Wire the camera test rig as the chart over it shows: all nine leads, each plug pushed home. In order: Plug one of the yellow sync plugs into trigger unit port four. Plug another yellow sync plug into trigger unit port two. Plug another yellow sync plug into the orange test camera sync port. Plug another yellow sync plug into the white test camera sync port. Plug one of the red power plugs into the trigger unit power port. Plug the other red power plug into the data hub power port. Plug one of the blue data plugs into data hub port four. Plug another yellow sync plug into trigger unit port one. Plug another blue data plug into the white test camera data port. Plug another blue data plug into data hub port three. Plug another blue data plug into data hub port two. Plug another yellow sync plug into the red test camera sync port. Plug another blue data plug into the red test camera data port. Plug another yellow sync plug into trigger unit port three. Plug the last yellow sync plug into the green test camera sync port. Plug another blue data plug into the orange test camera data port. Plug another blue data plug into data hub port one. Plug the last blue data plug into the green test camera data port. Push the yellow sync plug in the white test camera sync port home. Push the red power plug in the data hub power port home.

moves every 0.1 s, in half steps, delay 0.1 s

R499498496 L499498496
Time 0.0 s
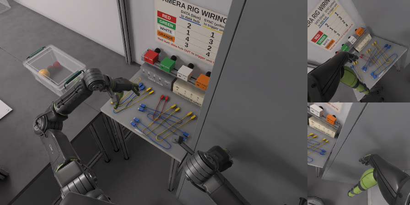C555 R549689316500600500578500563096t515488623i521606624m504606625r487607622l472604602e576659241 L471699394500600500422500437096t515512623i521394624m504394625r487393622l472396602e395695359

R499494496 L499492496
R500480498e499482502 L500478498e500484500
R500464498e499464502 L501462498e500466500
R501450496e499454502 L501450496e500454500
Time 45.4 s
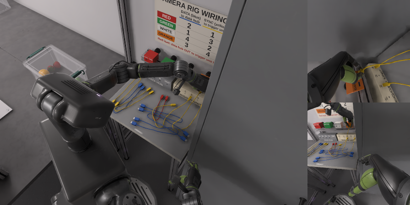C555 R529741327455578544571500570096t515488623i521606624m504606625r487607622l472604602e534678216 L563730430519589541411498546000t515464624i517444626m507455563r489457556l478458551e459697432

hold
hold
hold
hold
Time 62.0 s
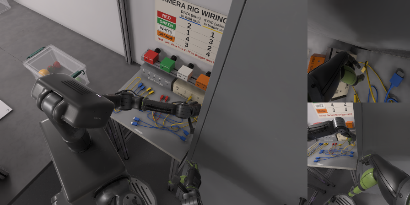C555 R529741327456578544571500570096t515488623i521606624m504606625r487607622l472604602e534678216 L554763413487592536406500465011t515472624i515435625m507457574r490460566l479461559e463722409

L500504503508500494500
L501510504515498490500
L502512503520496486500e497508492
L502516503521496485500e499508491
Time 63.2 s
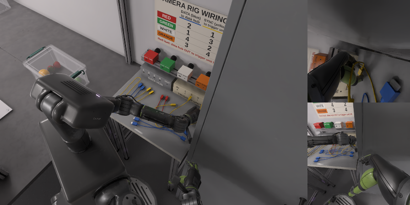C555 R528741327456578544571500570096t515488623i521606624m504606625r487607622l472604602e534678216 L556770415498583556409522464010t513471624i515435625m507457574r490460566l479461559e462726405

Lt502495500i500504500
hold
L496502501
L491496494t503496500i501504500
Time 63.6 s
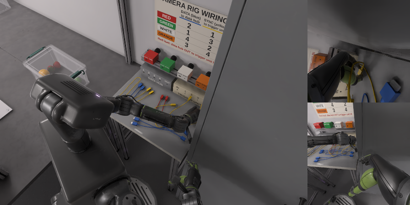C555 R529741327456578544571500570096t515488623i521606624m504606625r487607622l472604602e534678217 L556770415498583555409522464006t512469624i515438625m507457574r490460566l479461559e462726405

L485488481t503496500i501504500
L475480468t502500500i500501500
L471472462500502500500t501490497i501510497m500500498r500500499l500500499
L470468465500504500500t502482494i503518493m500500497r500500497l501500497
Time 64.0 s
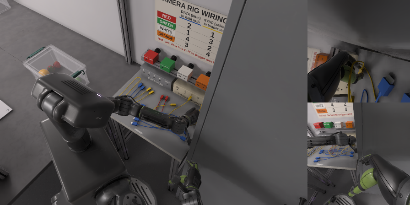C555 R529741327455578544571500570096t515488623i521606624m504606625r487607622l472604602e534678216 L554769413498583555409522464003t515466624i516440626m507457574r490460566l479461559e461727405

L476466476500512503500t503475490i505524489m500500497
L484466487499522506500m500500497r500500497
L494462502497528507500m500500497r500500497l501500498
L503456515497534507500i504522490m500500497l501500498e488468552
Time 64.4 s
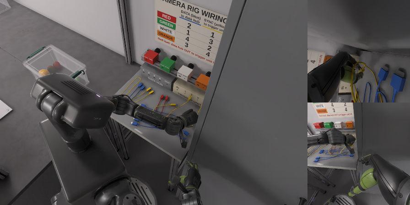C555 R529741327455578544571500570096t515488623i521606624m504606625r487607622l472604602e534678216 L549762405502583555406520473000t515464624i516443624m507456571r490460563l479461557e456728408

L507450524499536508500m500500497r500500497l500500498
L509446530499536508500i503515493m500500497r500500497l500500498
L510442535499536508500t500502502i498495503m499500506r500500505l500500505
L510440535500536507500i498496503
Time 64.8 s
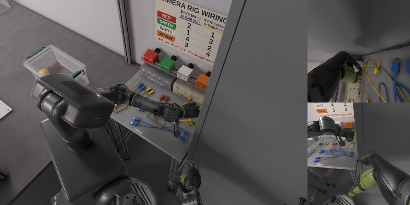C555 R529741327456578544571500570096t515488623i521606624m504606625r487607622l472604602e534678216 L551752410511584553401514498000t515458622i518449623m507456567r490460560l479461554e454720420

L511442534500536507500t500500502i499498502l500500505
L514442534500536507500t500497501i500503501
L512442535500536507500t500498500i500505500
L512444535503534508500t501489496i502513495m500500499r500500499l500500499
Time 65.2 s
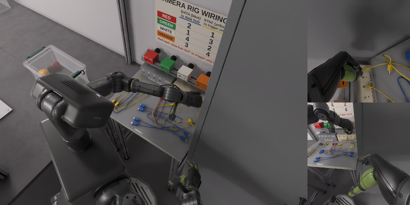C555 R529741327456578544571500570096t515488623i521606624m504606625r487607622l472604602e534678216 L554739417520585549404508525000t515459624i516445626m506456574r490460566l479461560e452709429

L515454536503534508500t502478491i504523490m500500497r500500497l500500497
L518472536502532506500t503474489i505524488l501500497
L516486533501526504500t501491498i501506498m500500497r500500497
L510496525502518503500t504474489i504525488m501500497r500500497l501499498
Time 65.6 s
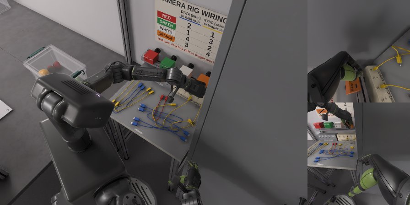C555 R529741327456578544571500570096t515488623i521606624m504606625r487607622l472604602e534678216 L559730425527585545413502549000t514458624i517449625m506456571r490460563l479461557e453698435

L505498514501512502500i505525488m501500497l500500498
L501500504t503482493i503519492m500500497r500500497l500500498
Lt504490496i502510496m500500497r500499498l500499498
Lt504488495i502512495m500500499l500499499
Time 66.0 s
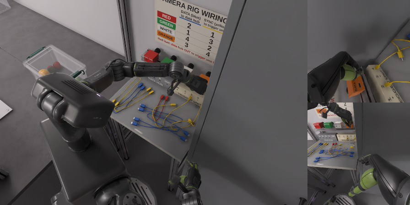C555 R529741327456578544571500570096t515488623i521606624m504606625r487607622l472604602e534678216 L561730428530585542418500557000t512457624i517450625m507456568r491460560l479461555e454696435

Lt504482493i502518492r499498500
Lt505474488i504527487m500499499r499499499l500499499
L496498498500496500500t505477490i503523489m500499499r499499500
L497502495498492501500t504492496i501509495m500500503r500500502l500500502
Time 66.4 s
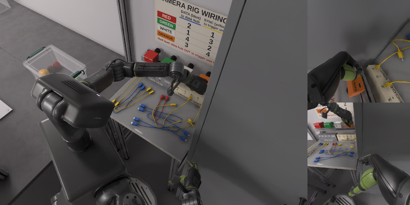C555 R529741327456578544571500570096t515488623i521606624m504606625r487607622l472604602e534678216 L561730428530585543418500557000t512456624i517449626m507456567r490458559l479459554e454696435

L493504490495484503500t505509500i499490501m500500506r500501505l501501504
L490506485493476507500t504514500i498486500m500500506r500501503l500501503
L490508482491472509500t503513501m500500505r500500502
L491510480490468510500m500500502r500500502l500500502e519502489
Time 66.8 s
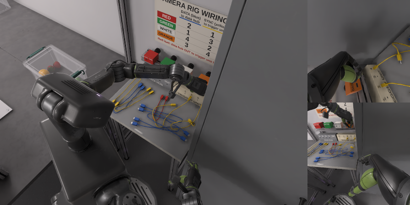C555 R529741327456578544571500570096t515488623i521606624m504606625r487607622l472604602e534678216 L559731426522588543412499547000t515463623i516443625m507456571r490459562l479460556e455697434

L488510479489468508500m500500501
L488510479490468507500m500501501r500500502
L487512482489468508500r500500502l500500501
L487516482487468506500
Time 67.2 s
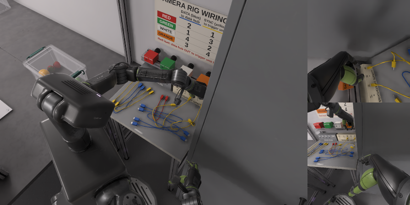C555 R529741327456578544571500570096t515488623i521606624m504606625r487607622l472604602e534678216 L557734422507592539403496525010t515471624i515436625m507456574r490459564l478460558e459699432

L489524481488468504500r500501501
L490536478488468504500l501501501
L490548478488468504500
L492554479488468504500
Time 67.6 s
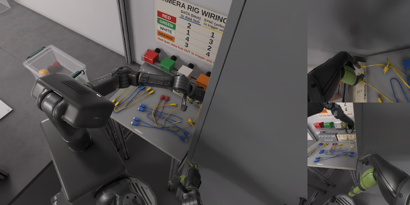C555 R529741327456578544571500570096t515488623i521606624m504606625r487607622l472604602e534678216 L555740417494595530400494501010t515471624i515436625m507457575r490460566l478460559e462703428

L492556479488470504500
L493556480488474501500
L491554484493480500500
L491554487496490501500
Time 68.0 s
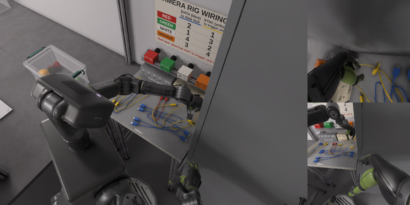C555 R529741327456578544571500570096t515488623i521606624m504606625r487607622l472604602e534678216 L553753412487597519403491480010t515471624i515436625m507457575r490460566l479461560e463710422

L493548490497496500500e496514491
L494534492
L495518496502500499500
hold
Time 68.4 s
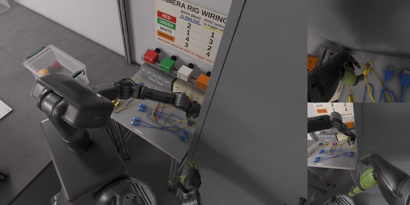C555 R529741327456578544571500570096t515488623i521606624m504606625r487607622l472604602e534678216 L552763409486598516404490475010t515471624i515436625m507457575r490460566l479461560e462713420

hold
hold
L497502500503500500500
L496508498507500500500
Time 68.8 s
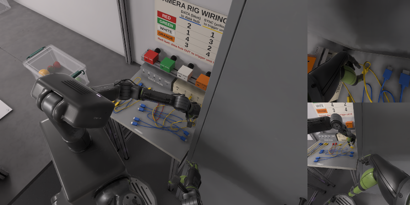C555 R529741327455578544571500570096t515488623i521606624m504606625r487607622l472604602e534678216 L552764409486598516404490475010t515471624i515436625m507457575r490460566l479461560e462714419

L497516495513500501500
L497520495513498501500
L496522498510498500500
L496520498
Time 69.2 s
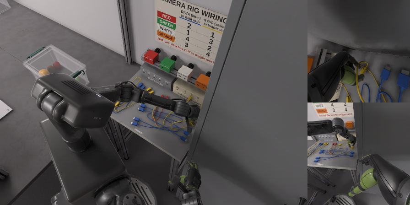C555 R529741327456578544571500570096t515488623i521606624m504606625r487607622l472604602e534678216 L552768409485596524404492473010t515471624i515436625m507457575r490460566l479461560e463715417

L497512500
L497506500
hold
L496504501
Lt500495500i501504500
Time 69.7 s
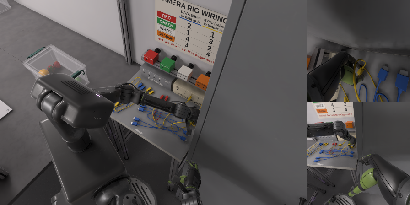C555 R528741327456578544571500570096t515488623i521606624m504606625r487607622l472604602e534678216 L552770408485595526404492473010t515471624i515436625m507457575r490460566l479461560e463716416

hold
L497500502t500495500
L495488503t500496500i501505500
L494474509t500496500i501505500
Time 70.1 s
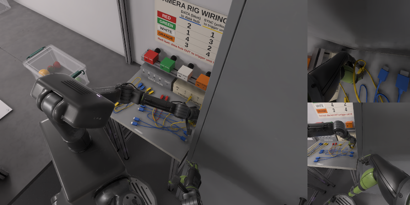C555 R529741327456578544571500570096t515488623i521606624m504606625r487607622l472604602e534678216 L552770409485595526404492473003t515466624i516439625m507457574r490460566l479461560e463716416

L495464511t500498500i500501500
L497464510t501491497i501509497m500500499r500500499l500500499
L497478507t502482493i503518493m500500497r500500497l500500497
Lt502475489i504525489l501500497
